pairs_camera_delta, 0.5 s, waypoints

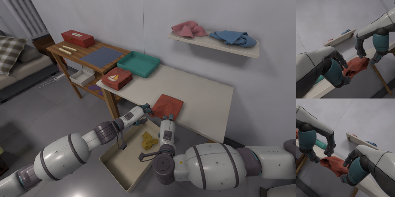R 97 143 678, 14 -1 99, 21 -98 -4, 30, tips 22 32 153, 30 83 155, 5 83 155. L -4 103 714, 52 16 84, -51 84 16, 31, tips 21 -32 153, 30 -84 155, 6 -83 155. Base. Head 12 48. Camera 1380, 0 -67 -74

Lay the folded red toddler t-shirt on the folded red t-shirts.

R: position x=+3 y=-1 z=+10 grip=+21 thumb thumb_x=+0 thumb_y=-12 thumb_z=+0 index index_x=+0 index_y=+12 index_z=+0 middle middle_x=+0 middle_y=+12 middle_z=+0 | L: position x=+6 y=-6 z=+7 grip=+23 thumb thumb_x=+0 thumb_y=+13 thumb_z=+0 index index_x=+0 index_y=-12 index_z=+0 middle middle_x=+0 middle_y=-13 middle_z=+0 | base forward=+0 left=+0 turn_left=+0.0 | head pan=+0.0 tilt=+0.1
